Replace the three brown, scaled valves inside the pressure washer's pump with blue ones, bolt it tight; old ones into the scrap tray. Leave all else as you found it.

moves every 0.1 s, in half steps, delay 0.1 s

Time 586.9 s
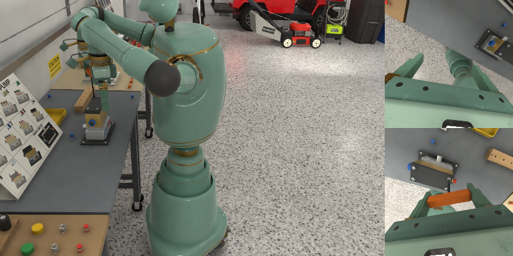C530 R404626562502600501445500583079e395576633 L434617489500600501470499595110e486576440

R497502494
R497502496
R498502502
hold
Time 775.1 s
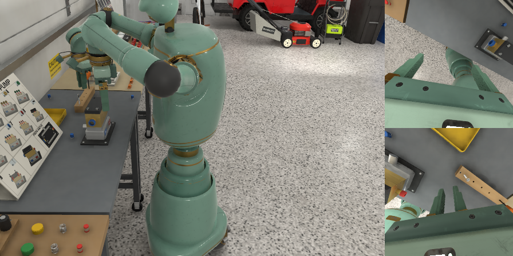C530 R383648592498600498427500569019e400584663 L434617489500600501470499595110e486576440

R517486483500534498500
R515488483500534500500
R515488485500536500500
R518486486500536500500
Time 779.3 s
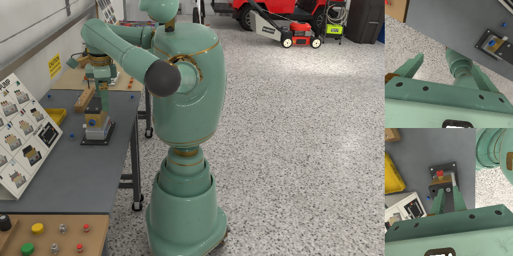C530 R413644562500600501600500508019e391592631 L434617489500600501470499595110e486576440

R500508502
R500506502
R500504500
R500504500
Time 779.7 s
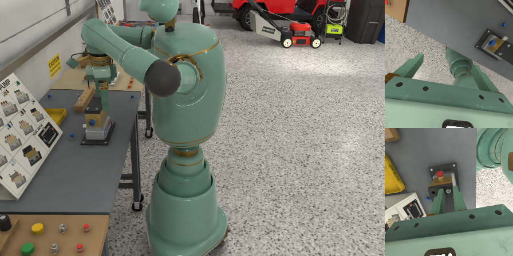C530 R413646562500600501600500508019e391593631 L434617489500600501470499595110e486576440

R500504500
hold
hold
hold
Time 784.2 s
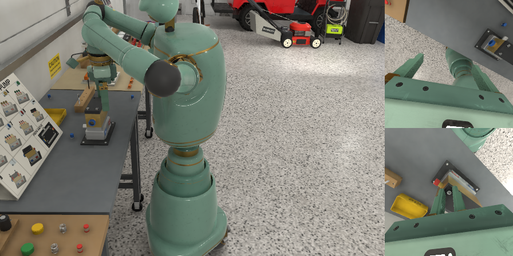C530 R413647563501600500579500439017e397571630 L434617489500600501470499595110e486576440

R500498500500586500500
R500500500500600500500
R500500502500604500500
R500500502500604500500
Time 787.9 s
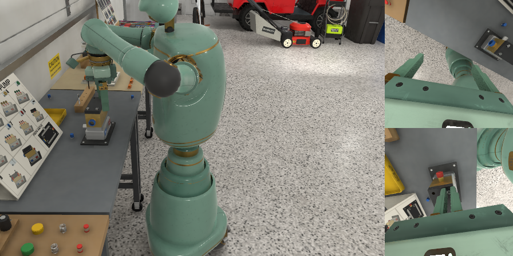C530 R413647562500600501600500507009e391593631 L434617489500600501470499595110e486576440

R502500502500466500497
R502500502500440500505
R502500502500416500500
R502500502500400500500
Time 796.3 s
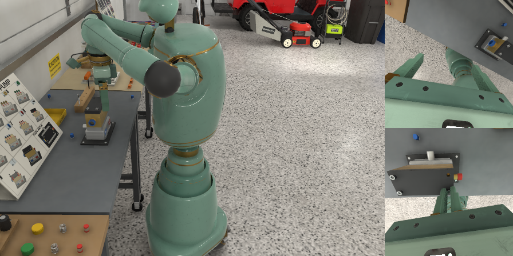C530 R413646562499600500468500595009e393582631 L434617489500600501470499595110e486576440

R502500502500396500500
R502500502500396500500
R502500502500396500500
R502500502500396500500
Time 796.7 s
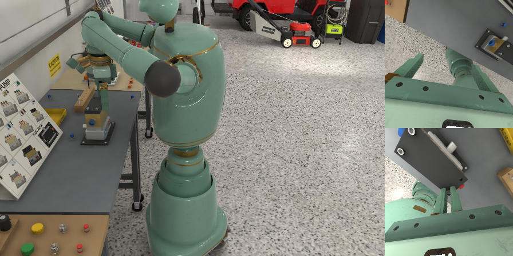C530 R413646562500600499410500543009e394578631 L434617489500600501470499595110e486576440

R502500502500396500500
R502498502500396500500
R502498502500396500500
R502498502500396500500
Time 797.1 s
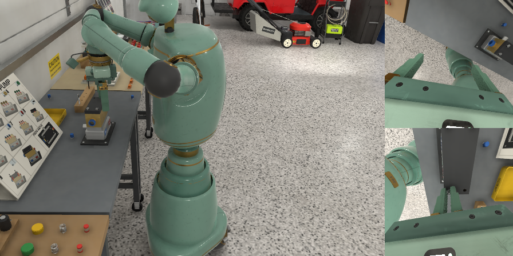C530 R413646562500600499406500466009e395576631 L434617489500600501470499595110e486576440

R502498502500396500500
R502498502500396500500
R502498502500394500500
R502498502500396500500
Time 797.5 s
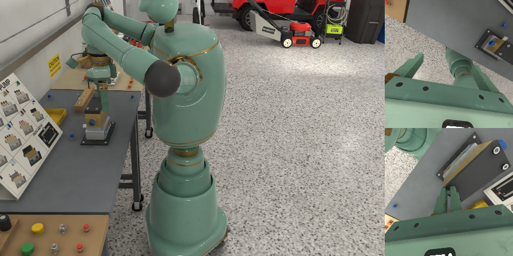C530 R413646562501600499459500409009e396573631 L434617489500600501470499595110e486576440

R502498502500396500500
R502500502502396500500
R502500502502396500500
R502500502500400500500
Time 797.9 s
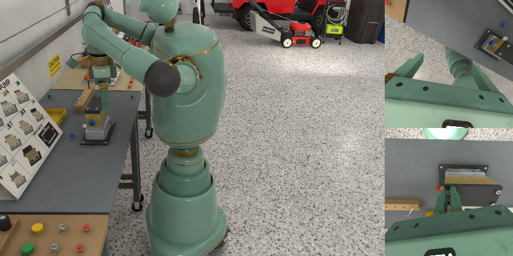C530 R413646562501600500537500407009e396571630 L434617489500600501470499595110e486576440

R502500502500418500500
R502500502500440500509
R502500502500468500500
hold
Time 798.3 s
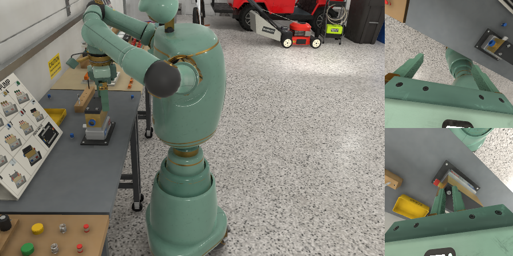C530 R413646563501600500580500441018e397570630 L434617489500600501470499595110e486576440

hold
R500498500500504500500
R500498500500522500500
R500498500500546500500
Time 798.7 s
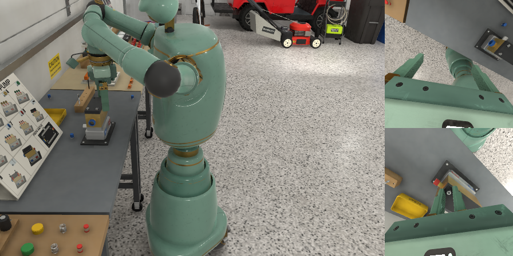C530 R413646563500600500579500439018e397570630 L434617489500600501470499595110e486576440

R500500500500574500500
R500500500500594500500
R502500500500602500500e500500500
R502498500500604500500
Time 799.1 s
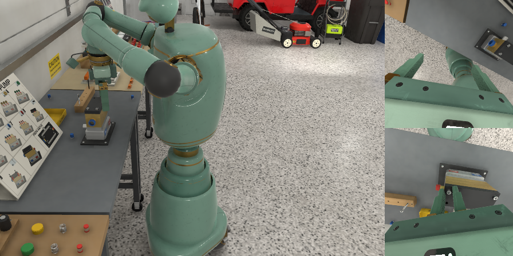C530 R413646562501600500531500405018e396572630 L434617489500600501470499595110e486576440

R500498502500604500500
R500500502500604500500
R500500502500604500500
R500500500500604500500
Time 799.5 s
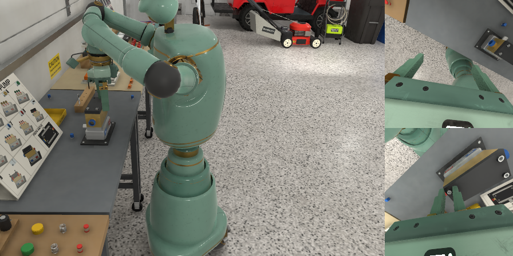C530 R413646563501600500454500411018e396572630 L434617489500600501470499595110e486577440

R502500500500606500500
R502500500498606500500
R502498500498604500500
R500498502500604500500
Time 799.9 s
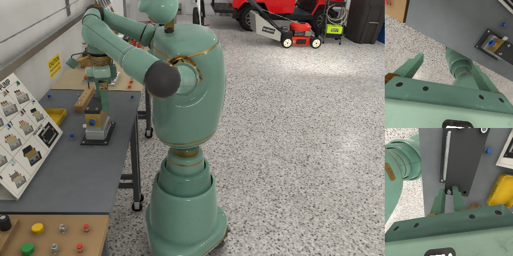C530 R413646562500600499404500471018e395575631 L434617489500600501470499595110e486577440

R500500502502604500500
R502500500500604500500
R502498500500604502500
R500498502500604500500
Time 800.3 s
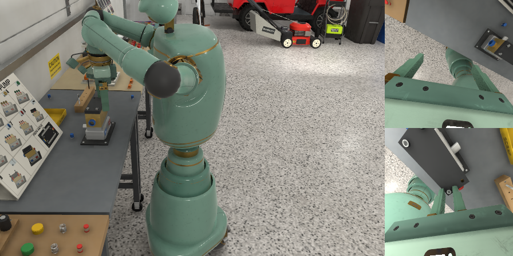C530 R413646562500600499413500548018e394577631 L434617489500600501470499595110e486577440

R500500500500604500500
R500500500500604500500
R502500500500604500500
R502498500500604500500
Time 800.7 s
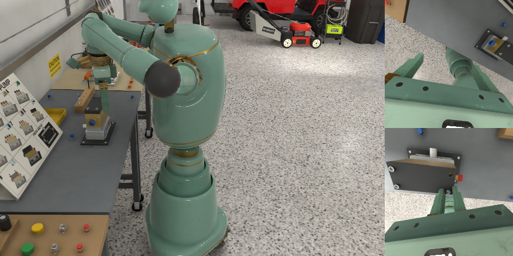C530 R413646562499600500473500596018e393580631 L434617489500600501470499595110e486577440

R502498502500604500500
R500500502500604500500
R500500502500604500500
R500500500500604500500
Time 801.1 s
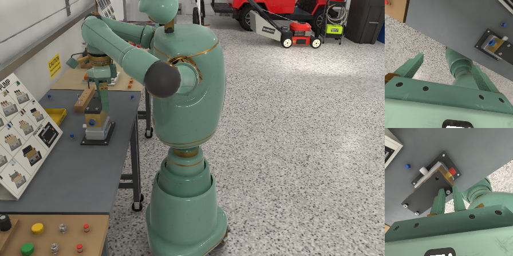C530 R413646563499600500550500586018e392584632 L434617489500600501470499595110e486577440

R500500500500604500500
R502500500500602500500
R502500500500584500500
R502500500500558500500
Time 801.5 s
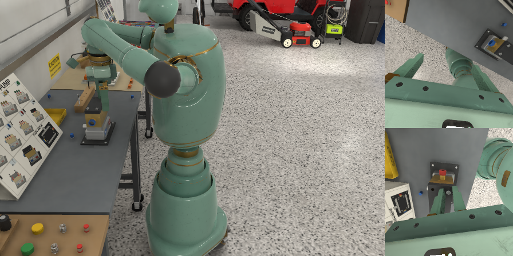C530 R413646562500600500596500527018e391589632 L434617489500600501470499595110e486577440

R500498500500530500500
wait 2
R500500502500500500500
hold
R502500500500500500489
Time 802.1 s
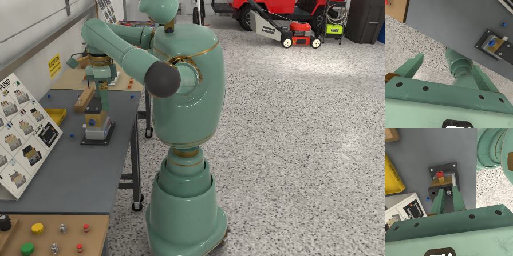C530 R413646563500600501600500507018e391590632 L434617489500600501470499595110e486577440

hold
hold
hold
R502500500500496500500
R502500500500478500500
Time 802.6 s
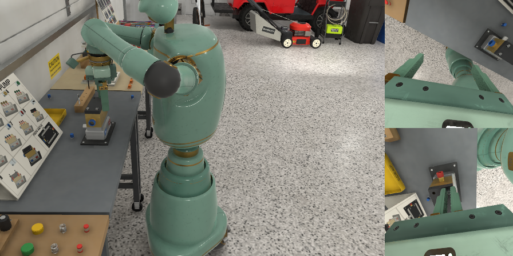C530 R413646562499600501600500507009e391590632 L434617489500600501470499595110e486577440

R502500500500454500500
R502500500502426500500
R502498500502406500500
R502498500500398500500
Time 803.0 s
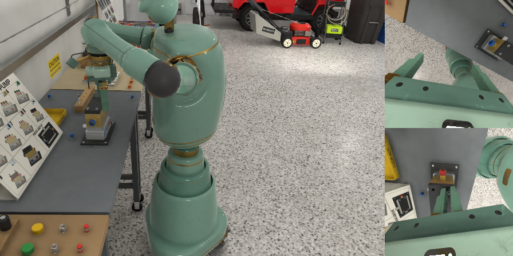C530 R413646562499600501592500540009e391588631 L434617489500600501470499595110e486577440

R502498500500396500500
R502498500500396500500
R502498502500396500500
R504498501500394500500
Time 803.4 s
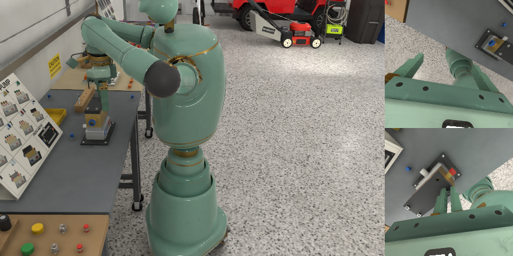C530 R413646562499600501536500593009e392584631 L434617489500600501470499595110e486577440

R504500501500394500500
R502500502500396500500
R502500502500396500500
R502500502500396500500
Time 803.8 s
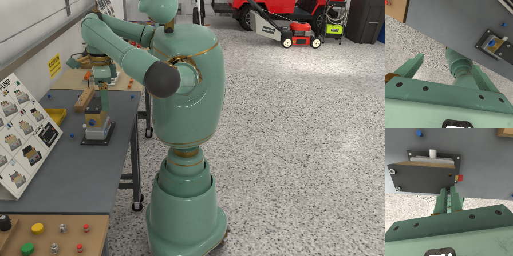C530 R413646562499600499458500591009e393580631 L434617489500600501470499595110e486577440

R502498502500396500500
R502498502502396500500
R502498502502396500500
R502498502500396500500
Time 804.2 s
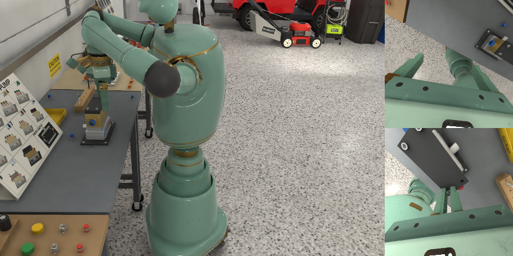C530 R413646562499600499406500534009e394577631 L434617489500600501470499595110e486577440

R502498502500396500500
R502498502500396500500
R502498502500396500500
R502498502500396500500
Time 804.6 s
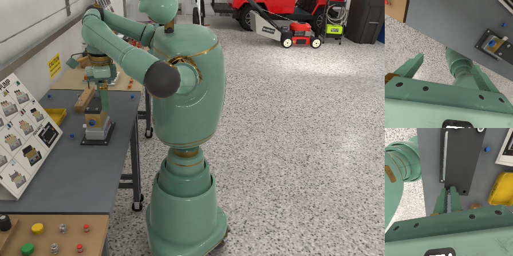C530 R413646562500600499410500456009e395575631 L434617489500600501470499595110e486577440

R502498502502396500500
R502498502502396500500
R502498502500396500500
R502498502500396500500
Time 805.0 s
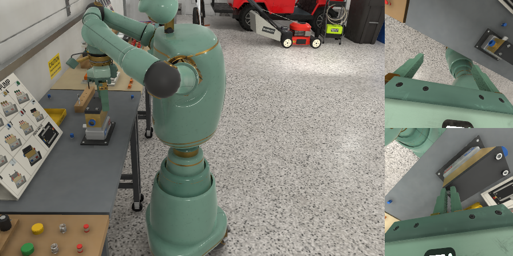C530 R413646562501600500468500405009e396573630 L434617489500600501470499595110e486577440

R502498502500394500500
R500498502500394500500
R500498502502400500500e506486497
R500498502502418500500
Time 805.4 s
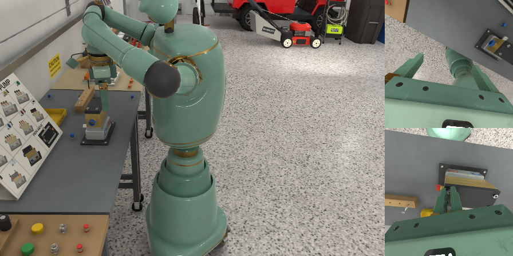C530 R413646562501600500547500411009e397571630 L434617489500600501470499595110e486577440

R500498500500442500508
R502498500500470500500
R502498502500490500500
hold
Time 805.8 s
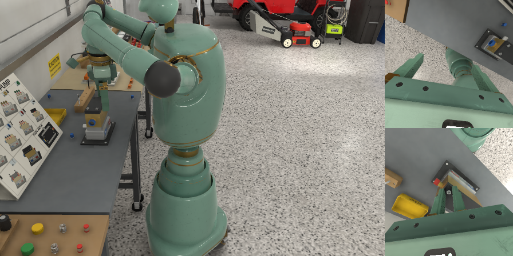C530 R413646562501600501581500441017e397570630 L434617489500600501470499595110e486577440

R500498500500504500500
R500500500500522500500
R500500500500546500500
R502500500500574500500
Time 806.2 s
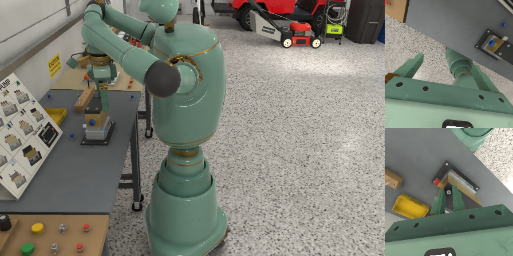C530 R413646562501600501577500436017e397570630 L434617489500600501470499595110e486577440

R502500500500594500500
R500500500500602500500
R500500500500604500500
R500500500500604500500
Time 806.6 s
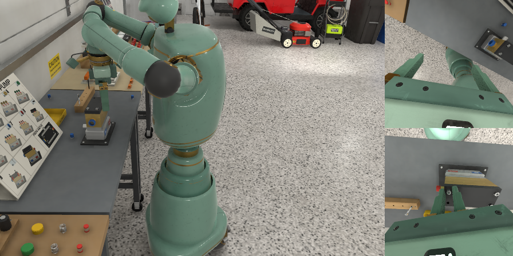C530 R413646562501600500522500402017e397571630 L434617489500600501470499595110e486577440

R500498502500604500500
R500498502500604500500
R502500502500604500500
R502500500500606500500
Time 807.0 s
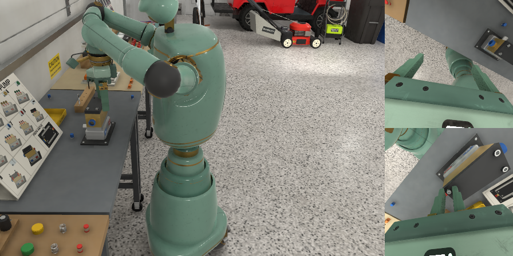C530 R413646562501600500446500416017e396573631 L434617489500600501470499595110e486577440

R500498500500606502500
R500498500500604502500
R502500500500604500500
R502500500500604500500
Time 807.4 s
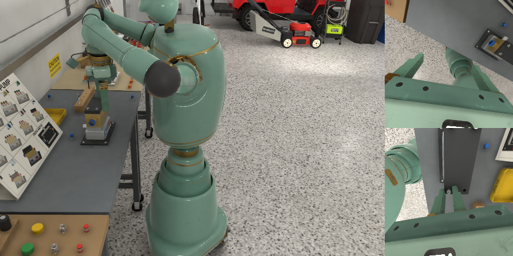C530 R413646562500600499402500481017e395575631 L434617489500600501470499595110e486577440

R500498502500604500500
R500500502500604500500
R500500502500604500500
R500500500500604502500
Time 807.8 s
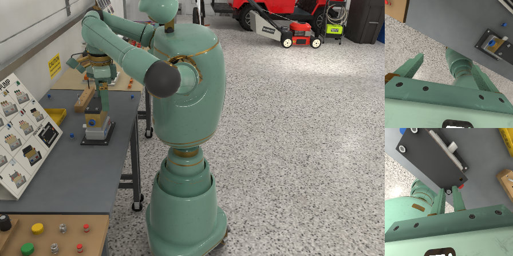C530 R413646562500600500418500557017e394578631 L434617489500600501470499595110e486577440

R502500500500604500500e498510498
R502500500500604500500e498506500
R500500500500604500500e496512503
R500500500500604500500
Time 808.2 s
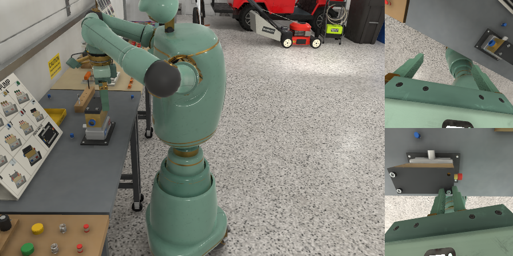C530 R413646562499600500483500599017e393580631 L434617489500600501470499595110e486576440

R500498500500604500500
R502500500500604500500
R502500500500604500500
R502500502500604500500
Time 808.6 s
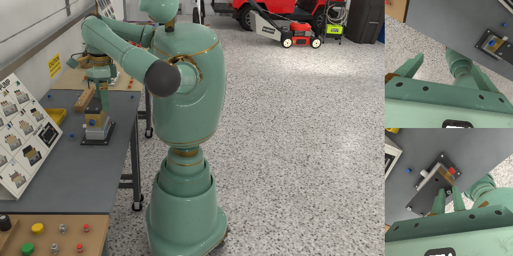C530 R413646562500600500559500581017e392585632 L434617489500600501470499595110e486576440

R502500502500602500500
R500500500500584500500
R500500500502558500500
R500498500500530500500
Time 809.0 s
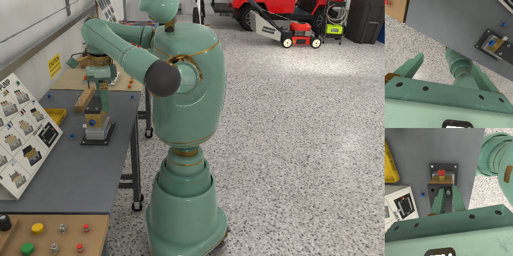C530 R413646562500600500598500521017e391589632 L434617489500600501470499595110e486576440

R500500500500510500500
R500500502
hold
R502498500500498500490
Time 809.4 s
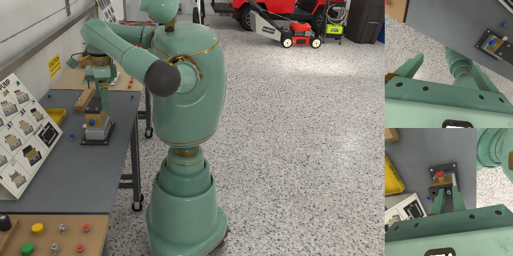C530 R413646562500600501600500507017e391590631 L434617489500600501470499595110e486576440

hold
hold
hold
R502500500500496500500
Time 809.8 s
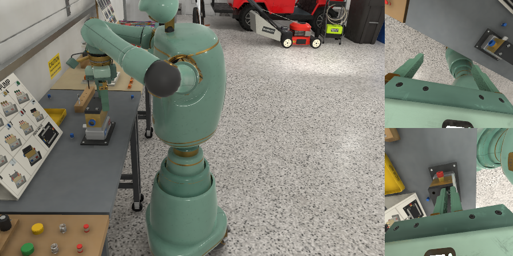C530 R413646562500600501600500508009e391590631 L434617489500600501470499595110e486576440

R502498500500478500500
R502498500500454500500
R500498502500428500500
R500498502500406500500
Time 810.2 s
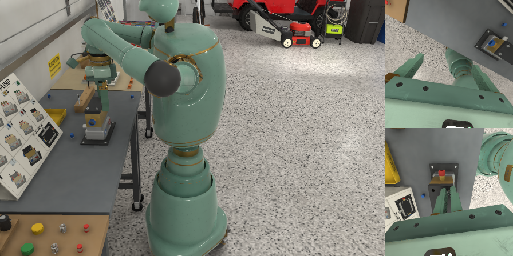C530 R413646562500600501595500532009e392589631 L434617489500600501470499595110e486576440

R500498502500396500500
R502498502500396500500
R502498502500396500500
R502498502500394500500
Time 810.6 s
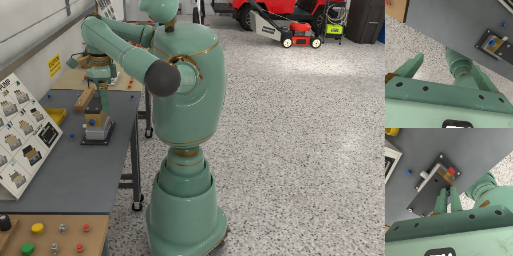C530 R413646562499600501545500589009e392584631 L434617489500600501470499595110e486576440

R502498502500394500500
R502498502500396500500
R502498502500396500500
R502498502500394500500
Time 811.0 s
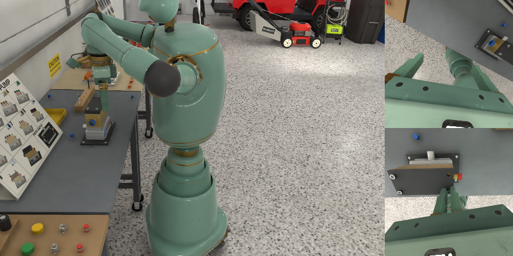C530 R413646562499600500467500594009e393581631 L434617489500600501470499595110e486576440

R502498502500394500500
R502498502500396500500
R502498502500396500500
R502498502500394500500
